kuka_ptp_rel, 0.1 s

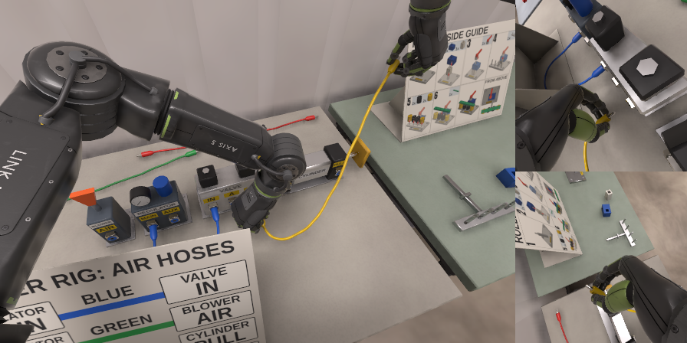R joints 118 33 -123 64 -79 87 -27, 623 -325 295, 46 23 -86, -45 -77 -45, 9, tips 16 33 125, 24 57 125, 8 57 125, -10 43 55, -22 42 51. L joints 95 0 -119 94 -80 79 16, 378 -13 56, 9 -30 -95, 27 -91 31, 10, tips 14 -34 124, 24 -59 125, 6 -59 125, -10 -43 56, -22 -42 51. Torso joints 458. Base. Camera 99 -4 599, 61 -1 -80, -2 -100 0

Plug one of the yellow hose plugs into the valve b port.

R: GRIP(0.0)
L: PTP_REL {A1 -0.02, A2 0.06, A3 -0.02, A4 -0.24, A5 -0.03, A6 0.07, A7 -0.50}
L: GRIP(0.0)
